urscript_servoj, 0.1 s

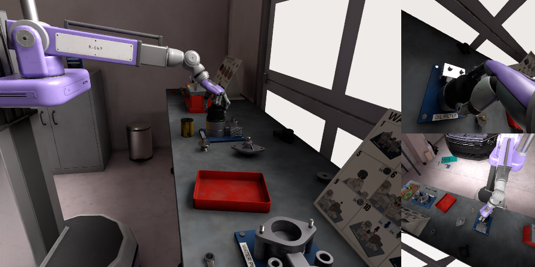R joints -11 81 79 -24 -51 41, 699 84 125, -1 -1 -100, 94 -34 0, 65, tips 14 7 122, 24 87 123, 5 86 123, -8 28 65, -17 31 57. Torso joints 714. Camera 596 -964 431, 3 93 -37, 100 -3 0
servoj([-0.1996, 1.4127, 0.079, -0.4196, -0.8929, 0.7203])
rq_move(78)
set_thumb([0.014, 0.007, 0.122])
set_index([0.024, 0.087, 0.123])
set_middle([0.005, 0.086, 0.123])
set_ring([-0.008, 0.028, 0.065])
set_little([-0.017, 0.031, 0.057])
set_torso([0.714])

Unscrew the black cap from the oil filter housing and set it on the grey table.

servoj([-0.1111, 1.4093, 0.071, -0.0127, -0.7692, 0.0171])
rq_move(120)
set_thumb([0.018, 0.040, 0.116])
set_index([0.022, 0.066, 0.122])
set_middle([0.005, 0.068, 0.120])
set_ring([-0.008, 0.028, 0.063])
set_little([-0.016, 0.031, 0.058])
